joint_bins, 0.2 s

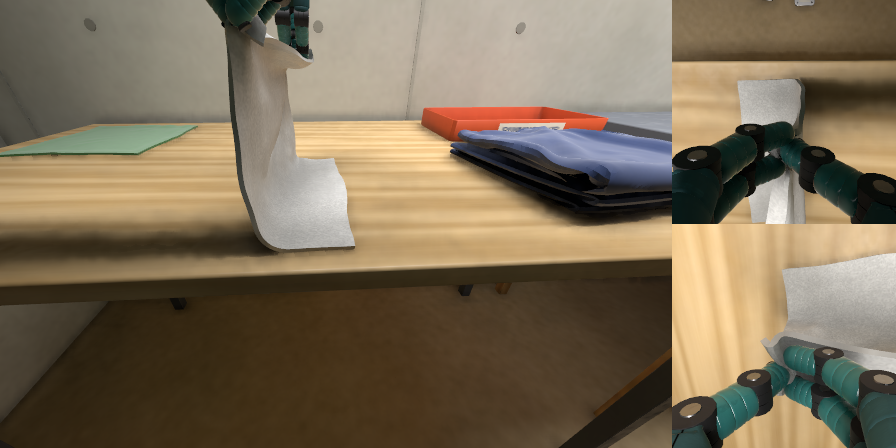R joints 120 22 -66 51 -97 91 52, 629 59 175, 18 7 -98, -98 -5 -18, 0, tips 0 -5 145, 12 8 145, -12 7 147. L joints 115 55 -63 117 105 -96 0, 399 62 189, 0 -5 -100, 0 100 -5, 0, tips 0 6 144, 12 -2 146, -12 -6 145. Torso joints 405. Base. Head 0 32. Camera 188 0 155, 85 0 -53, 0 -100 0

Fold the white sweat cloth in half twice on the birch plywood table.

126 123 127 125 126 122 130 0 128 128 128 128 128 128 128 128 128 122 134 127 134 124 131 125 1 128 128 128 128 128 128 128 128 128 128 128 128 128 128 128
